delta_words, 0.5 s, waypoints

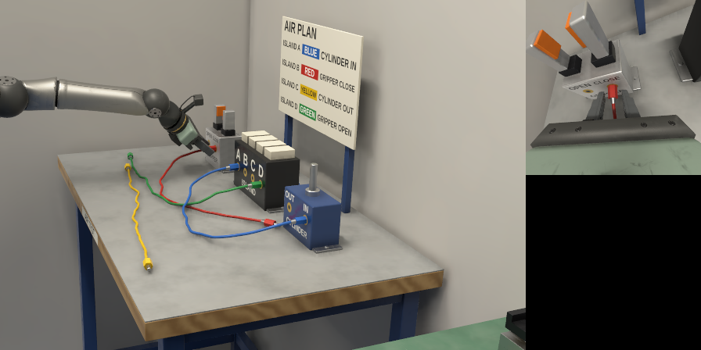R -139 559 1941, 57 65 49, 39 31 -87, 30. Camera 626, 1 31 95, 100 -3 0

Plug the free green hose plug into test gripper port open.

R left 34 up 48 near 27
